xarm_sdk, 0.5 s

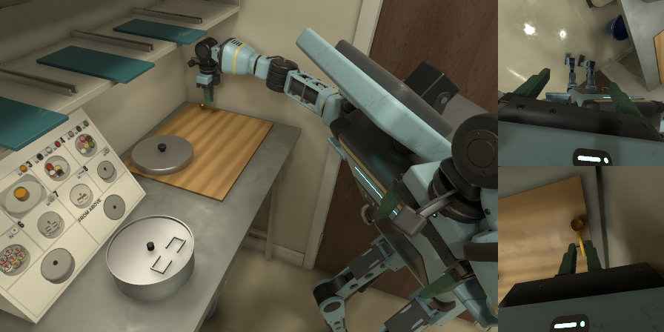R 371 -800 918, 0 0 -100, -63 -77 0, 18. L 308 218 1206, 0 -21 -98, -2 -98 21, 110. Base. Camera 619 430 1582, -26 -74 -63, -95 30 4
right.set_servo_cartesian([370.8, -800.4, 918.2, 180.0, 0.1, -39.4])
right.set_gripper_position(140)
left.set_servo_cartesian([308.4, 218.0, 1206.1, 167.8, -0.5, -1.0])
left.set_gripper_position(850)
base.move(0.0, 0.0, 0.0)

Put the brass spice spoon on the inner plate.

right.set_servo_cartesian([371.9, -799.3, 890.6, 180.1, 0.0, -39.4])
left.set_servo_cartesian([308.3, 218.1, 1205.9, 167.9, -0.5, -1.0])
base.move(0.1, 0.1, 0.0)
